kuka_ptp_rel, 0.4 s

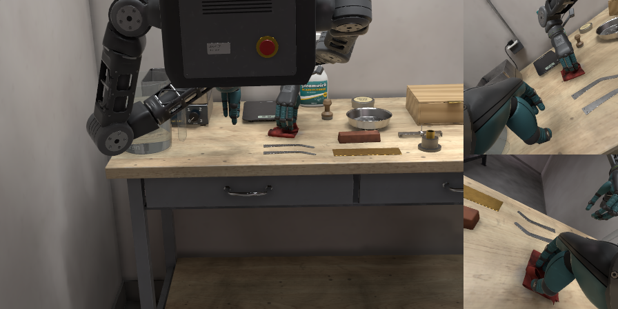R joints 62 6 -70 29 85 -99 -138, 554 -130 931, 3 -2 -100, -93 37 -4, 24, tips 15 27 125, 21 67 126, 4 67 125, -13 66 121. L joints 5 22 -55 135 -17 -97 55, 344 42 1030, 6 -1 -100, -100 -1 -6, 36, tips 15 -21 124, 21 -72 125, 4 -73 125, -13 -72 121. Torso joints 515. Base. Camera -1494 -73 1622, 93 6 -36, 5 -100 -4

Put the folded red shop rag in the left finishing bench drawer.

R: PTP_REL {A1 0.51, A2 3.23, A3 -3.32, A4 6.09, A5 1.04, A6 3.31, A7 2.97}
R: GRIP(24.4)
L: PTP_REL {A1 0.02, A2 -0.03, A3 -0.01, A4 -0.06, A5 -0.01, A6 0.04, A7 0.01}
L: GRIP(36.2)
